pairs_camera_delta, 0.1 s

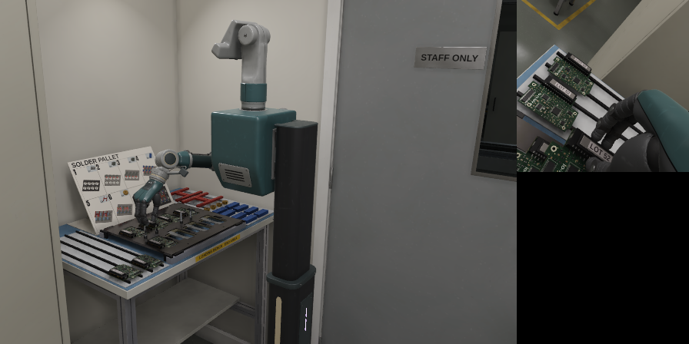R -378 167 1507, -3 97 25, -57 20 -80, 16, tips 15 32 124, 23 63 125, 6 62 125, -10 42 56, -22 41 51. Base. Camera 669, 2 -97 -26

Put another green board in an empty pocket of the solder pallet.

position x=+38 y=-8 z=+33 rotation rx=+0.0 ry=+0.0 rz=-0.4 grip=-15 thumb thumb_x=+1 thumb_y=+17 thumb_z=-5 index index_x=-1 index_y=-7 index_z=-2 middle middle_x=-1 middle_y=-10 middle_z=-4 ring ring_x=+0 ring_y=+2 ring_z=-1 little little_x=+0 little_y=+0 little_z=+0 | base forward=+0 left=+0 turn_left=+0.0
